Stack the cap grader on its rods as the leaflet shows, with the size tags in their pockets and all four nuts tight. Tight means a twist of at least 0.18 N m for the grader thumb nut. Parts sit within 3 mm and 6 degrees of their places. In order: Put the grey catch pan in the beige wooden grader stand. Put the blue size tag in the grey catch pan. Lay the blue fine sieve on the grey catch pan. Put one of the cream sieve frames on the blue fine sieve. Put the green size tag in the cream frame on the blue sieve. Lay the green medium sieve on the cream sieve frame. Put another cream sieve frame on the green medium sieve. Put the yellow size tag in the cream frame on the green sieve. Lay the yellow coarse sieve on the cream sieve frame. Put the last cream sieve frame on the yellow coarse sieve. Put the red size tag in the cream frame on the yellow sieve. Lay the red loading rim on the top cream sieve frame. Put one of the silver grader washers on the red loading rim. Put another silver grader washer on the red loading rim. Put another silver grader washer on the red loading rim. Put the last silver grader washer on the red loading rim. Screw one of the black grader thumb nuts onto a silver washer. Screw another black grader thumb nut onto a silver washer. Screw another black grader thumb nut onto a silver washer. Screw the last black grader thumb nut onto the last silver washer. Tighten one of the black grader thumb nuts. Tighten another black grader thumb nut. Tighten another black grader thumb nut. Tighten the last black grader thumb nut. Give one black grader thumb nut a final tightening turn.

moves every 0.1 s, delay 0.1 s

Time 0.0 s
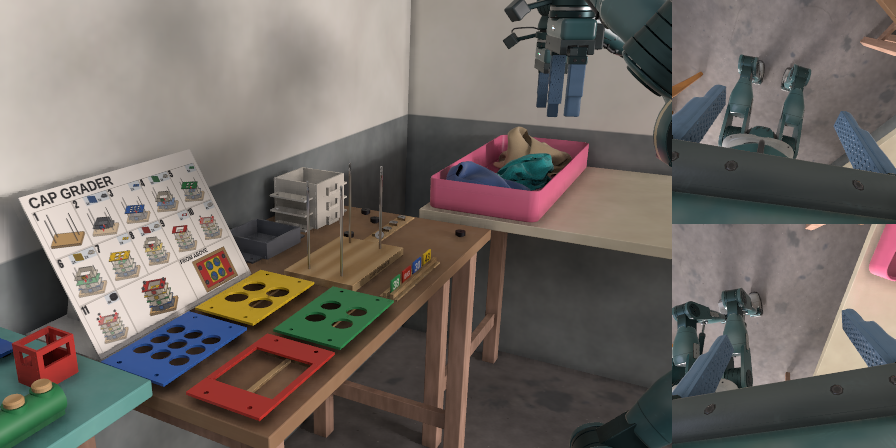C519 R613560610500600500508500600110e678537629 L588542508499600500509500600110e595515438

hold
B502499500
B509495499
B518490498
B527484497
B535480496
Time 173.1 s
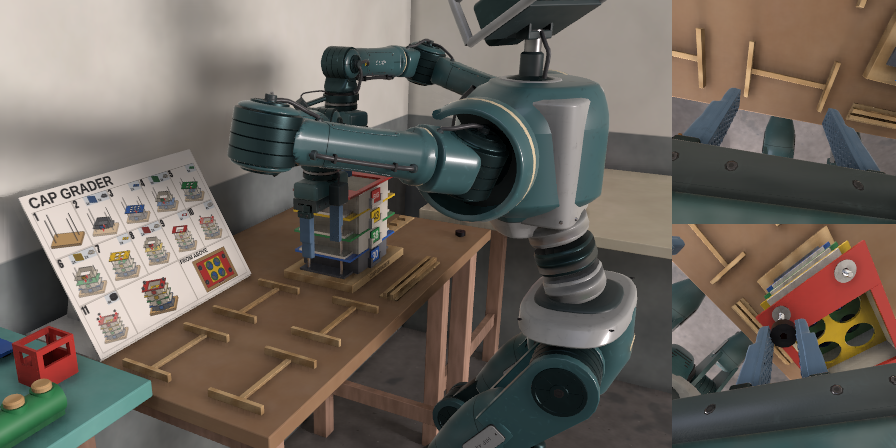C519 R505588582501600501436500577023e551538641 L496608536500600500549500587084e481543462

R500504500
hold
hold
R500503500
R501505500
R501507500499500500500
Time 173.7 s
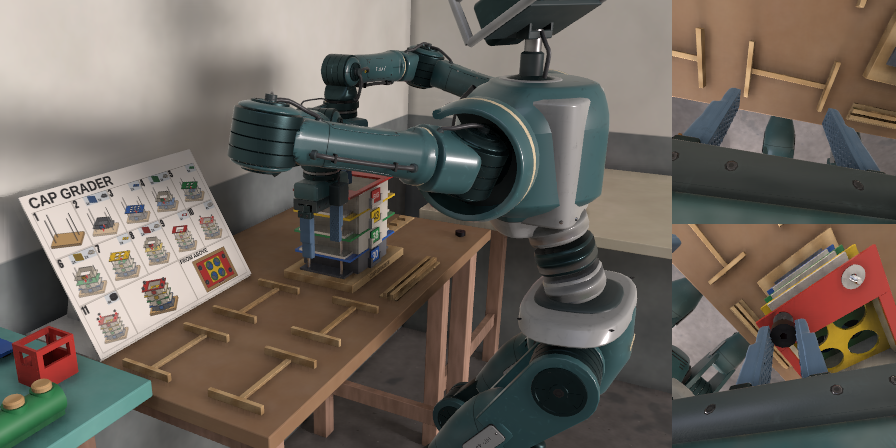C519 R505591582501600501435500576023e550540641 L496608536500600500549500587084e481543462

R500506500
R500505500
hold
hold
hold
R500502500
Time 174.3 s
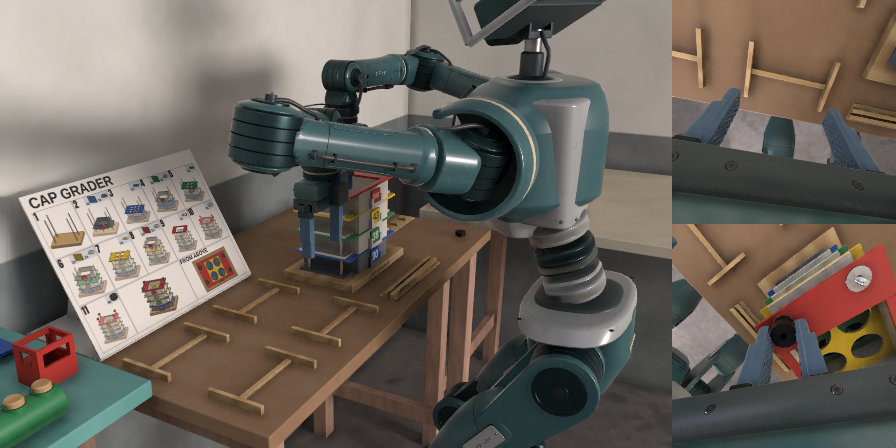C519 R505593582501600500435500576023e550541641 L496608536500600500549500587084e481543462

R500503500500504500500
R500503500500523500500
R500501500500543500500
R501500500500554500500e502490498
R501500500500557500500
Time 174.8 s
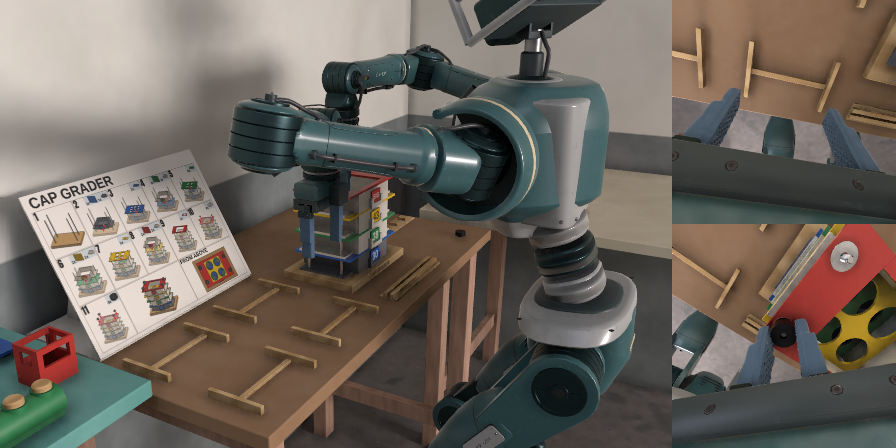C519 R505594582500600500481500598023e551540641 L496608536500600500549500587084e481543462

R501500500500557499500
R500500500500557499500
R500500500500557500500e502488497
R500500500500557500500
R500500500500557500500
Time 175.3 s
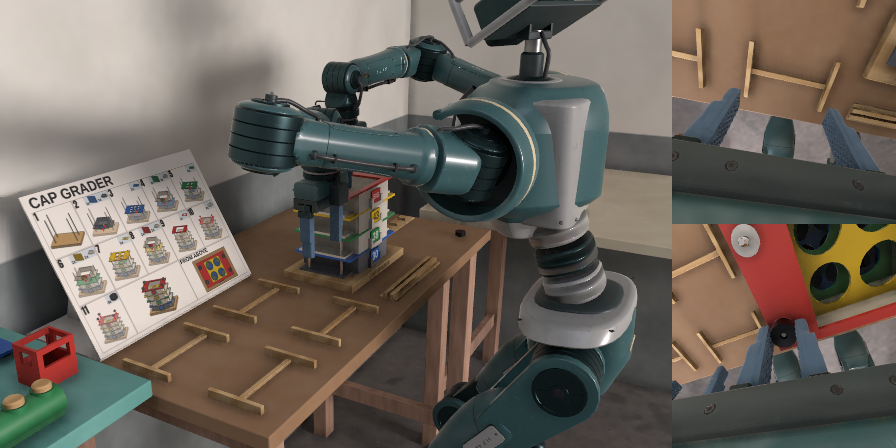C519 R506594581500600500567500574023e552536640 L496608536500600500549500587084e481543462

R500500500500557500500
R500500500500557500500e503487496
R500500500500557500500
R500500500500557500500
R500500500500557500500
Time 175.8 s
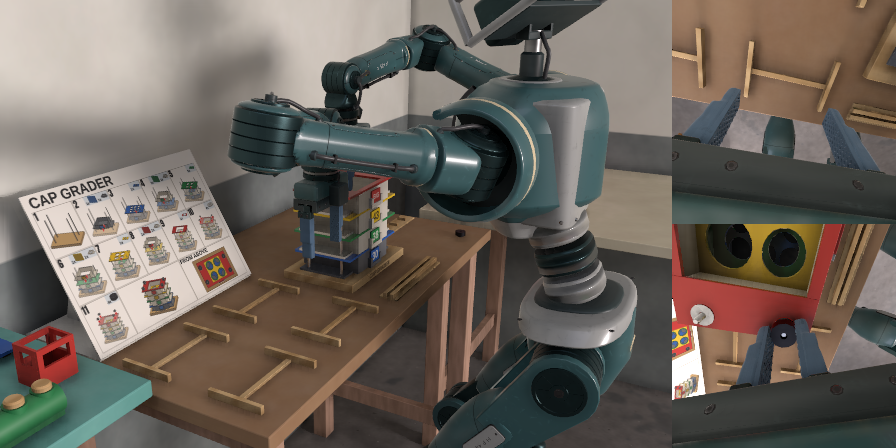C519 R505594581500600500595500470023e553529638 L496608536500600500549500587084e481543462

R500500500500557500500e503486494
R500500500500557500500
R500501500500557500500
R500501501500557500500e504485493
R500501500500557500500
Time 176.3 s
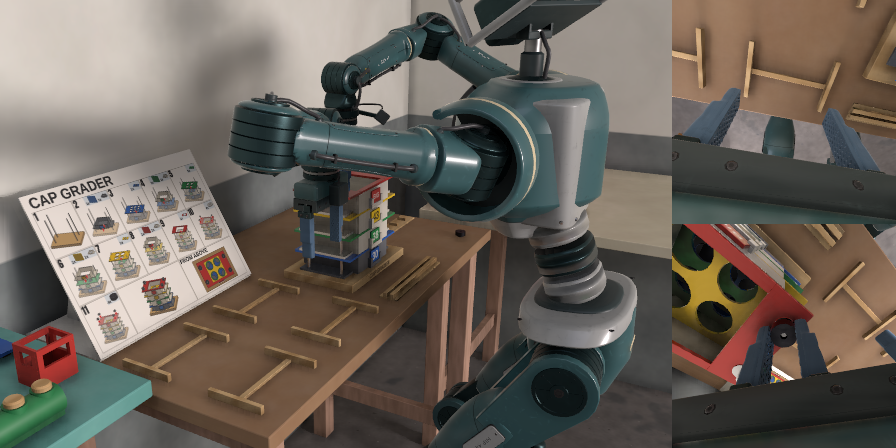C519 R505594581499600500524500403023e555521635 L496608536500600500549500587084e481543462

R500500500500557500500
R501500500499557500500
R501500500500557500500e506483488
R501500500500557500500
R501500500500557500500
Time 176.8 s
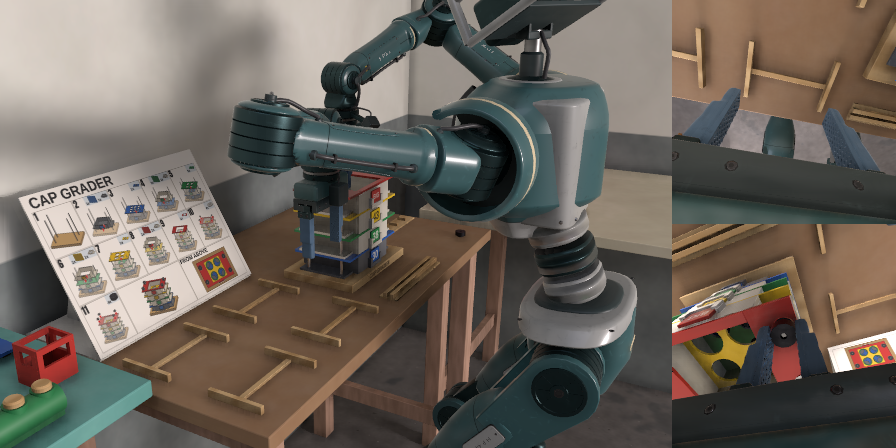C519 R504594581499600500436500423023e556515631 L496608536500600500549500587084e481543462

R501500500500557500500
R501500500500557500500
R501500500500557500500e505482480
R501500500500553500515
R501500500500534500511
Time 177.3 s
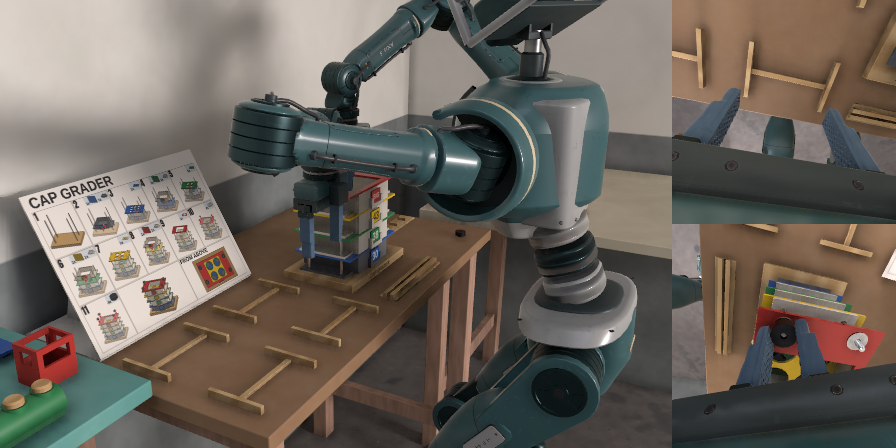C519 R505594582500600500401500515023e559506622 L496608536500600500549500587084e481543462

R500500500500514500500
hold
hold
R500500500
hold
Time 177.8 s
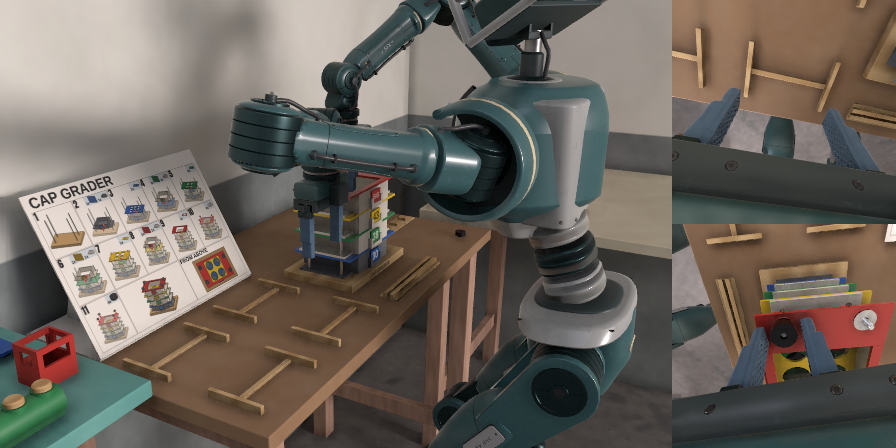C519 R505594582500600500406500535034e560504619 L496608536500600500549500587084e481543462

hold
R501488503500498500500
R502476508500496500500
R505473522500491500505
R509479536500485500500
R510487545500482499500
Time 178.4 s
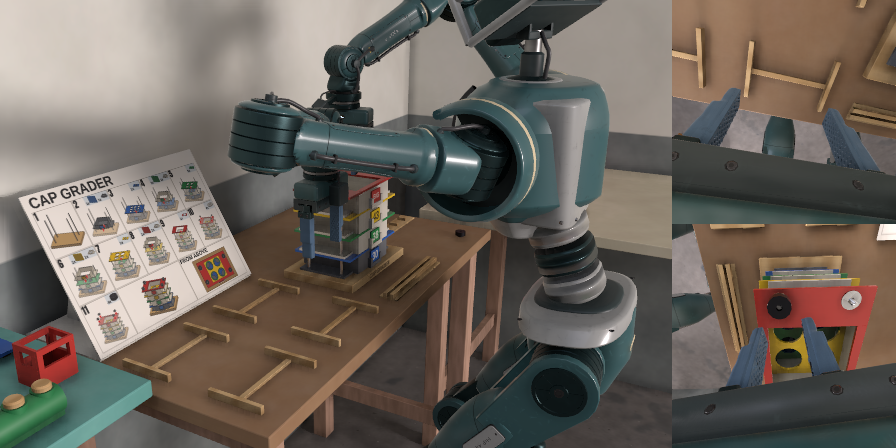C519 R507585590500600500403500523039e567502626 L496608536500600500549500587084e481543462

R511494547500481499497
R511499547500481500500
R512500546500481500500e523516534
R511500546501481500500e522521534
R510501546501481500500
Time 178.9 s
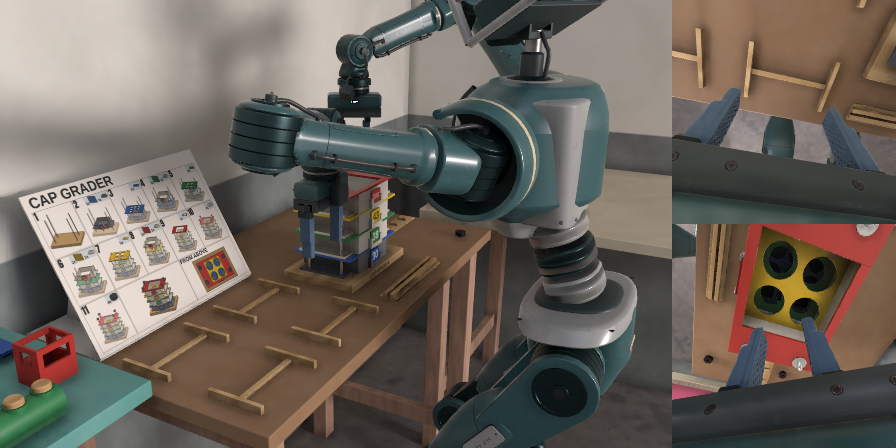C519 R512583612500600500400500492036e577507641 L496608536500600500549500587084e481543462

R510504546500481500500
R511508546500482500500e521526527
R511516546501482500500e520529526
R511523546501481500500e518526521
R510530543500482500500e516529519
